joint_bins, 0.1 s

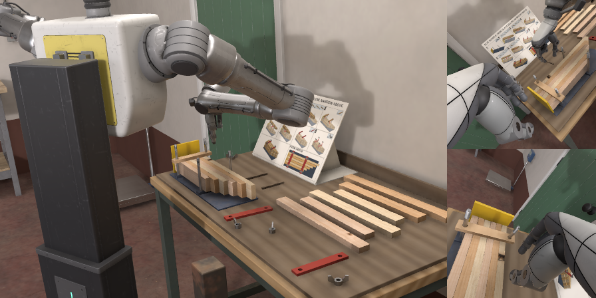R joints 51 30 -73 110 28 -64 54, 571 56 173, 0 3 -100, 77 64 2, 18, tips 15 26 134, 16 75 136, 7 48 75, -11 45 67. L joints 66 95 -78 126 102 -34 -9, 523 337 314, -8 -7 -99, -65 76 0, 39, tips 14 -23 134, 24 -78 136, 7 -79 136, -11 -79 131. Torso joints 889. Base. Camera -906 -996 716, 79 54 -31, 54 -84 -8

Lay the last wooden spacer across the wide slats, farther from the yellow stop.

121 138 135 140 124 117 139 44 128 128 128 128 128 128 128 128 128 128 128 128 128 128 128 128 128 128 128 98 128 128 128 128 128 128 128 128 128 128 128 128 128 128 128 128
